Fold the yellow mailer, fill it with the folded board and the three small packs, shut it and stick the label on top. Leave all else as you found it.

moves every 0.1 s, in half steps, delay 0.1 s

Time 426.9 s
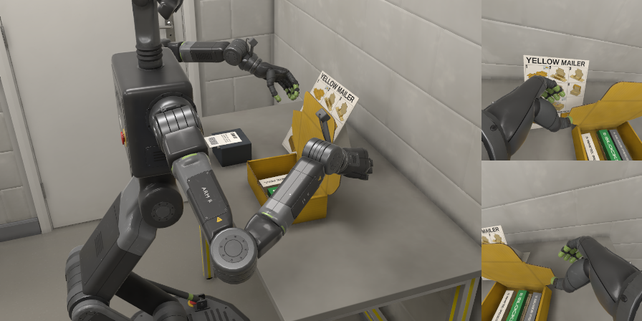C531 R563688559492567574599501510047t515515624i521577625m504578625r487578622l473580609e492687469 L533690668532567433410500457047t515484625i521422626m504422626r487422622l473419609e424668721

R508498503 L508498503 B496500500
R508498503 L508498503 B495499500
R509498505 L511498505 B494499500
R513500505 L513500505 B493499500
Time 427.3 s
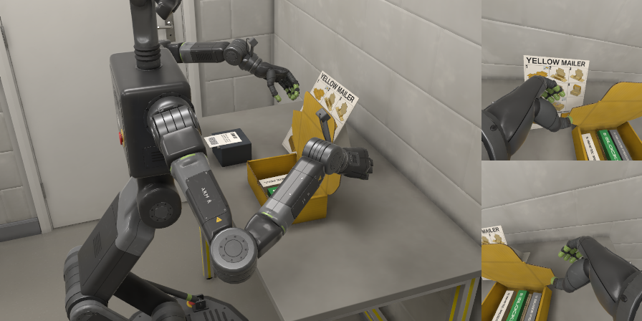C531 R563688560492567574599501510047t515515624i521577625m504578625r487578622l473580609e492687469 L533690668532567433410500457047t515484625i521422626m504422626r487422622l473419609e423669720

R517498506 L515498507 B492499500
R519500508 L517498508 B491499500
R521498510 L521498510 B490499500
R521498510 L521498510 B489498500
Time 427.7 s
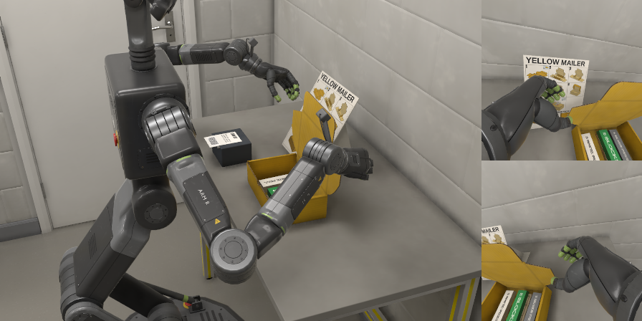C531 R563689560491567574599501510047t515515624i521577625m504578625r487578622l473580609e492688470 L533690668532567433410500457047t515484625i521422626m504422626r487422622l473419609e423671718

R523498510 L523498510 B488498500
R523498510 L525498510 B487499500
R527500511 L527498511 B486499500
R527498513 L527498513 B486498500
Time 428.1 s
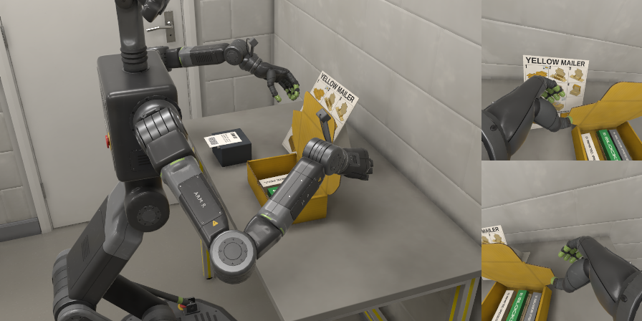C531 R563688560491567574599501510047t515515624i521577625m504578625r487578622l473580609e491690472 L533690668532567433410500457047t515484625i521422626m504422626r487422622l473419609e422673715

R529498513 L530498515500500500500 B485498500
R531498513 L531498513 B484498500
R531498513 L529498513 B484498500
R530498515 L531498513 B483498500
